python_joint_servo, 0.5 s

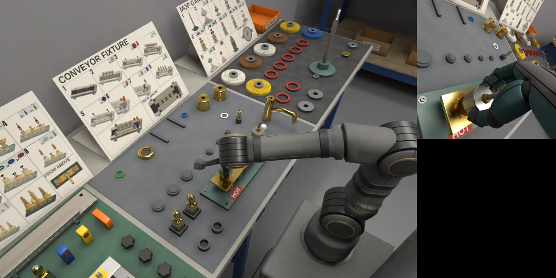R joints -12 -13 18 117 -34 76 96, 369 73 98, 0 1 -100, 54 -84 -1, 34, tips 13 16 105, 20 62 105, 5 62 105. Torso joints 353. Base. Camera 85 541 779, 41 -56 -72, -81 -59 -1
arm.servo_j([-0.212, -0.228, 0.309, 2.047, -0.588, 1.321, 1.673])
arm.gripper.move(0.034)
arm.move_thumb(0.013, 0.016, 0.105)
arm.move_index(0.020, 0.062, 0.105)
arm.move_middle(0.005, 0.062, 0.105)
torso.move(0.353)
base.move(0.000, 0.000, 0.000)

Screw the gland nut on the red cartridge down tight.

arm.servo_j([-0.295, -0.398, 0.161, 2.198, -0.548, 1.031, 1.209])
arm.gripper.move(0.042)
arm.move_thumb(0.013, 0.012, 0.105)
arm.move_index(0.021, 0.066, 0.106)
arm.move_middle(0.005, 0.067, 0.106)
